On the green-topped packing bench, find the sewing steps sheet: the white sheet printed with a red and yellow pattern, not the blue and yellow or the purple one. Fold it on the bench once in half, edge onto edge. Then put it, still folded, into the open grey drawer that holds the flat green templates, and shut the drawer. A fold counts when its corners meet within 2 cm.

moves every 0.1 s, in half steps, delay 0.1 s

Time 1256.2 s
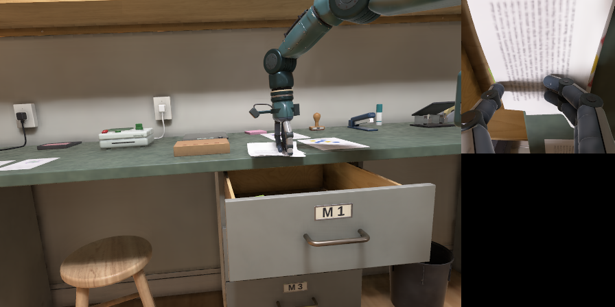C510 R531535442503600494491506599045t500453625i510512622m490513623e563455405

Rt500491499
Rt500491498
Rt500491498
Rt500492498
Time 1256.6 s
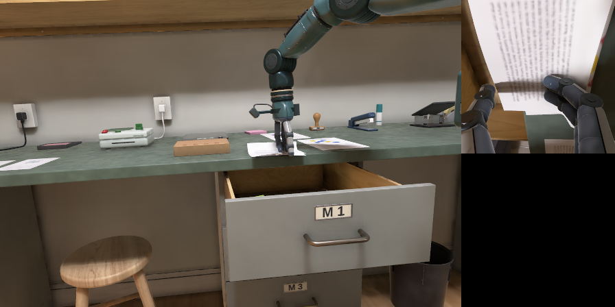C510 R531535442503600494491506599056t500443624i510512622m490513623e563455405

hold
hold
R503502497
R503498497
R503494497
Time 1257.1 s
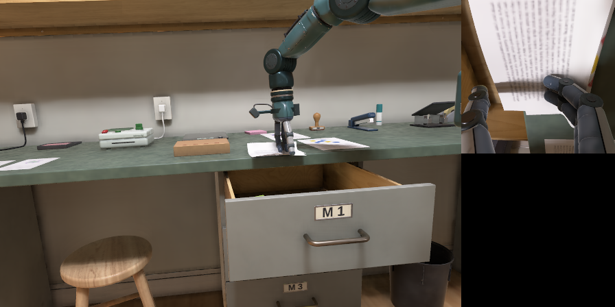C510 R531535442503600494491506599062t500436622i510512622m490513623e563455405

R501488499
R499480499
R497472500
R494466500
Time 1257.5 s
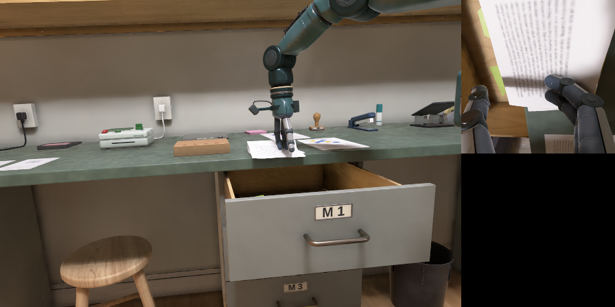C510 R530532442503600494491506599063t500436622i510514623m490514623e563454405

R494466500
R496472499
R497478497
R500486497
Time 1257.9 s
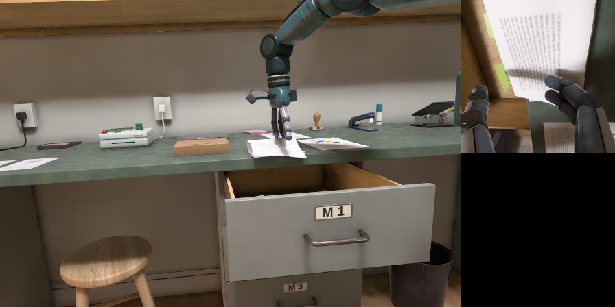C510 R529525443503600494491506599063t500436622i510514623m490514623e563452404

hold
hold
hold
hold
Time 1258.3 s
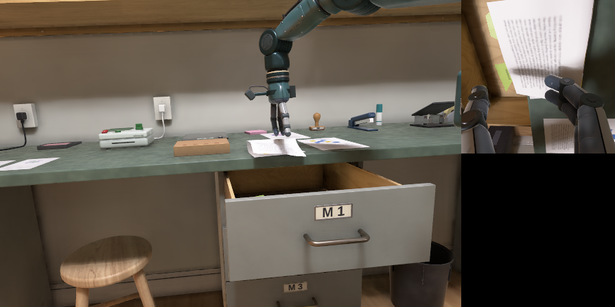C510 R528523443503600494491506599063t500436622i510514623m490514623e563451404

Ri500508500m500509500
Ri500516501m500516501
Ri500522503m500522503
Ri500522501m500522501
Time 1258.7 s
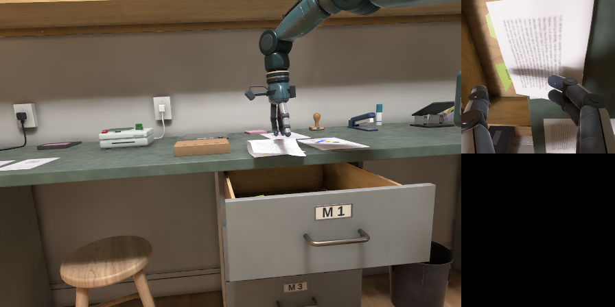C510 R528523443503600494491506599073t500436622i510523624m490523624e563451404

Ri500522499m500522499
Ri500520498m500520498
Ri500515499m500515499
Ri500511499m500511499
